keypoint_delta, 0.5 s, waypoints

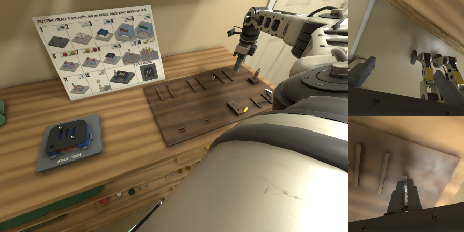R 304 386 613, -1 100 0, 61 1 79, 7. L -434 206 -117, 0 100 0, 77 0 64, 110. Base. Head -44 51. Camera 430, 0 78 63, 100 0 0

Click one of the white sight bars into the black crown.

R430470460504500505496500495 L501500500 B500500500 E501500
